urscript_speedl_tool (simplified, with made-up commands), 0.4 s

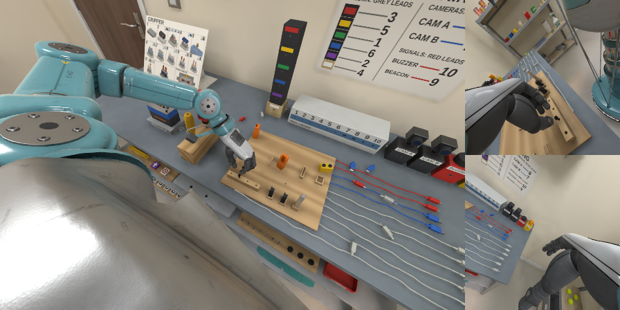R 546 162 -163, 0 100 0, 71 0 71, 96, tips 15 -12 123, 21 106 124, 4 106 125. L 21 475 319, 0 100 0, -88 0 48, 14, tips 15 -32 124, 24 -61 125, 7 -62 125. Base. Head 45 52. Camera 566, 0 79 61, 100 0 0

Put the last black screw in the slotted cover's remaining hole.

right: speedl(in_tool([0.000, 0.000, 0.000, 0.00, 0.00, 0.00]), a=5)
right: rq_move(0)
right: set_thumb([0.000, 0.000, 0.000])
right: set_index([0.000, 0.000, 0.000])
right: set_middle([0.000, 0.000, 0.000])
left: speedl(in_tool([0.001, -0.001, 0.017, 0.01, 0.00, 0.01]), a=5)
left: rq_move(217)
left: set_thumb([0.000, 0.000, 0.000])
left: set_index([0.000, 0.000, 0.000])
left: set_middle([0.000, 0.000, 0.000])
set_base([0.000, 0.000, 0.000])
set_head([0.00, 0.00])
